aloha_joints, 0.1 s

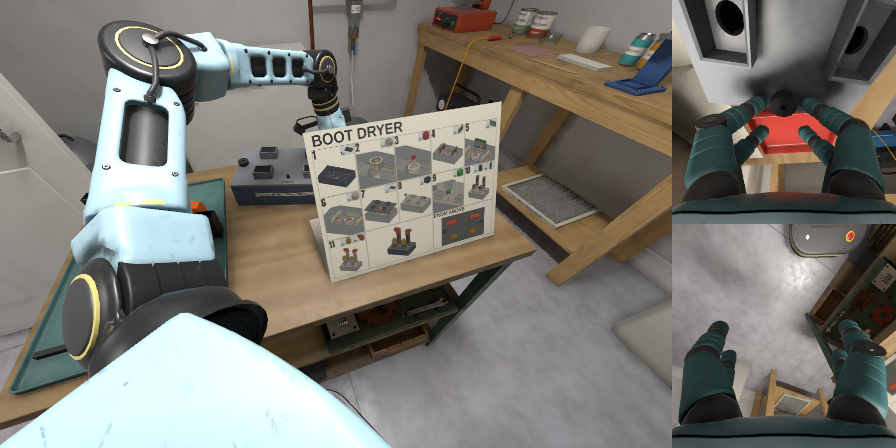R joints -11 131 25 120 -49 79 129, 381 -260 184, 0 0 -100, 0 100 0, 112, tips 19 -66 131, 19 66 131, -19 66 131, -19 -66 131. L joints -45 125 28 73 -50 66 50, 553 435 97, 20 -16 -97, 62 78 0, 35, tips 18 25 131, 19 -26 131, -19 -26 131, -19 25 131. Torso joints 574. Base. Head 42 48. Camera 111 53 472, 49 45 -75, 67 -74 0
[-0.783, 2.187, 0.486, 1.278, -0.869, 1.144, 0.871, 0.31, 0.018, 0.025, 0.131, 0.019, -0.026, 0.131, -0.019, -0.026, 0.131, -0.019, 0.025, 0.131, -0.186, 2.293, 0.444, 2.086, -0.862, 1.378, 2.251, 1.00, 0.019, -0.066, 0.131, 0.019, 0.066, 0.131, -0.019, 0.066, 0.131, -0.019, -0.066, 0.131, 0.574, 0.000, 0.000, 0.000, 0.734, 0.839]

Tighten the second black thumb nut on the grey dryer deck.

[-0.743, 2.192, 0.445, 1.324, -0.913, 1.095, 1.126, 0.31, 0.018, 0.025, 0.131, 0.019, -0.026, 0.131, -0.019, -0.026, 0.131, -0.019, 0.025, 0.131, -0.186, 2.293, 0.444, 2.085, -0.861, 1.379, 2.251, 1.00, 0.019, -0.066, 0.131, 0.019, 0.066, 0.131, -0.019, 0.066, 0.131, -0.019, -0.066, 0.131, 0.573, 0.000, 0.000, 0.000, 0.734, 0.839]
